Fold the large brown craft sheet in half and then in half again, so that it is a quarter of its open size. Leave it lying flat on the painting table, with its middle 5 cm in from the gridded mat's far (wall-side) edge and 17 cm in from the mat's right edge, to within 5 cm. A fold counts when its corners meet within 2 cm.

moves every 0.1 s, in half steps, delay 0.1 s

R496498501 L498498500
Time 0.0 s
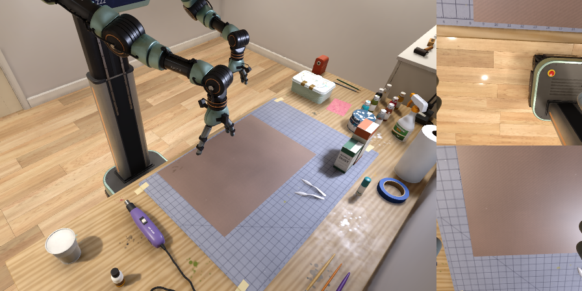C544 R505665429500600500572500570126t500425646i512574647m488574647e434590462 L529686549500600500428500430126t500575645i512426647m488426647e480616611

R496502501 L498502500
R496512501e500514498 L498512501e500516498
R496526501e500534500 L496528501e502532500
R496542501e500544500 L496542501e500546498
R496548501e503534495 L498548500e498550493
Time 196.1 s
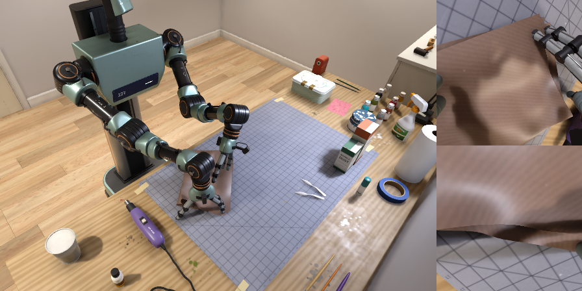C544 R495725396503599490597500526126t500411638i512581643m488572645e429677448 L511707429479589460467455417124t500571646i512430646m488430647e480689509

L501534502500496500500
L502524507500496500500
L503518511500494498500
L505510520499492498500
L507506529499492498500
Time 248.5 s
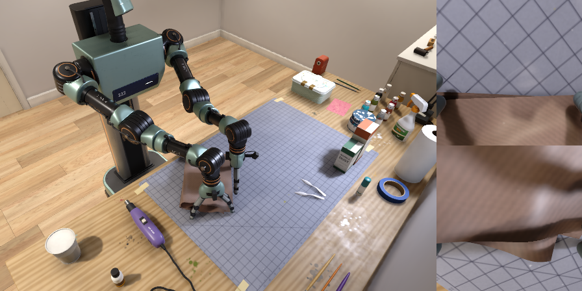C544 R504724396504598483597501526126t500425645i512576645m488574646e434668449 L527719434503600496498496400124t500571645i512430647m488430647e484676503

hold
Ri500496502 L500500502
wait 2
Ri500496502
hold
Ri500495502 L503500503499500498500
Ri500495502 L512502509496500491500
L515508514497500489500
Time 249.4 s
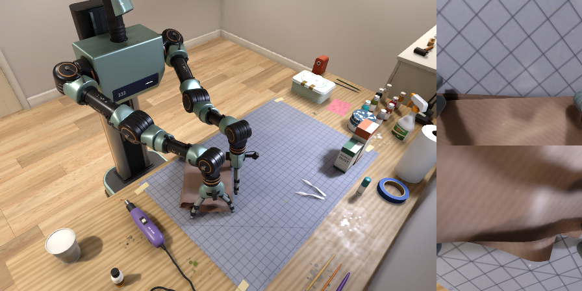C544 R504724396504598483597501526126t500425645i512575646m488574646e434668449 L527719434504600496499496400124t500571645i512430647m488430647e484676503

L509514513498500493500
Ri500495502 L498514510
L485510509
L480502505
L477500502
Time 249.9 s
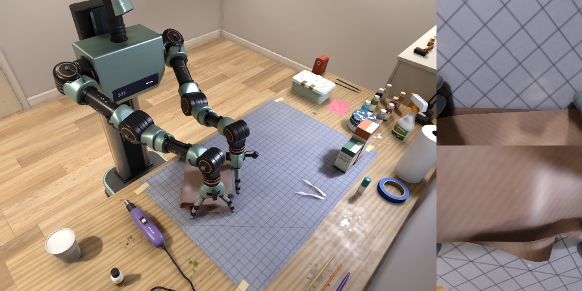C544 R504724396504598483597501526126t500425645i512574646m488574646e434668449 L529722437509599494498494400124t500571645i512430647m488430647e482683506

L481500502
L489504501
L498504501
Ri500495503
hold
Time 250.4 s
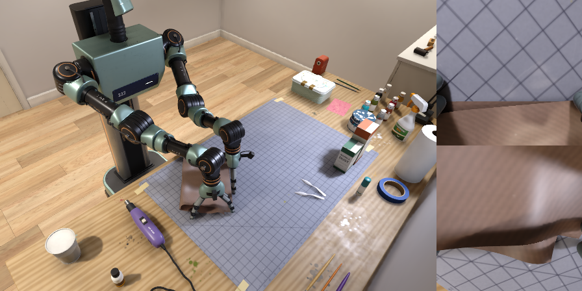C544 R504724396504598483597501526126t500425645i512574646m488574646e434668449 L525723437509599494498494400124t500571645i512430647m488430647e479685506

hold
Ri500494502
L500502500
L500504500m500500499
L500506502
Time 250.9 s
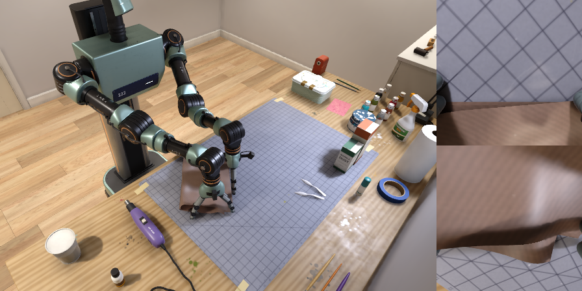C544 R504724397504598483597500526126t500425645i512574647m488574646e434668449 L525723437509599494498494400124t500571645i512430647m488429647e479684506

Lm500501500
hold
Ri500495501
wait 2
Lm500502501
Ri500494502
hold
R495496503 L501498502
R495486503i500494503 L506488501m500502501
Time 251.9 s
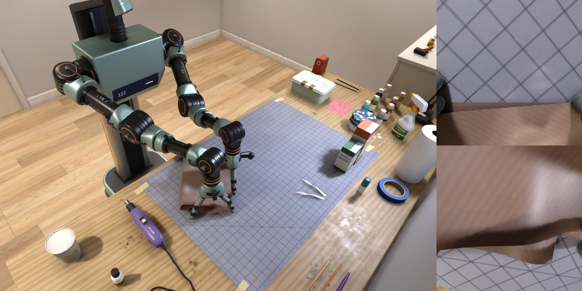C544 R504724396504598483597501526126t500425645i512574646m488574646e434668449 L525723437509599495498495400124t500571645i512430647m488430646e479684506

R495468503 L516468502
R495448503i500500501 L528448503m500500501
R494432507i500504498 L532446512499508498500m500499500
R493428511 L531458526498520491500
R493446519504506499500 L533464543497528487500
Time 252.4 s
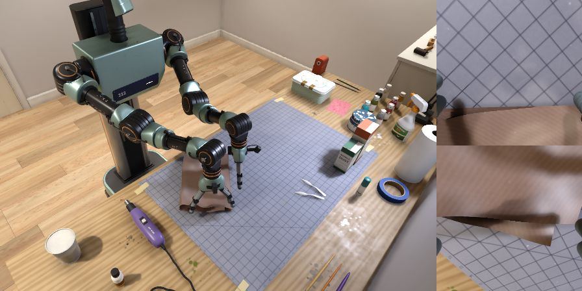C544 R504713397503598483596502526126t500425645i512571648m488574646e435667449 L531714438510599493494494400124t500571645i512430647m488430647e483680505

R494470525508516500500 L542456556498530485500
R491488535510522500500i500501500 L548448563498530481500
R489492543509522498500 L550448564497528479500
R490494541507522498500 L538460553499528479500
R490494533504522499500 L529468542500528482500
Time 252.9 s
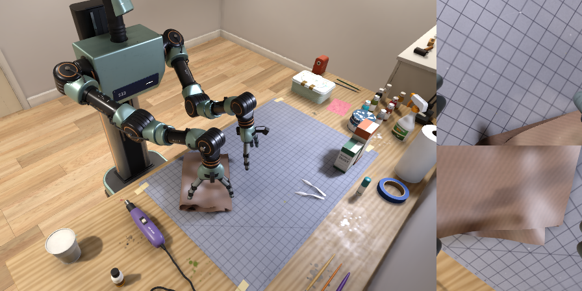C544 R502707405502599489599499511126t500425645i512574646m488574646e435668452 L544703452523596486467494406124t500571645i512430647m488430647e486688511

R493496519502516499500 L515480524503520488500
R496498507 L504492507501508494500
L500498500
hold
hold
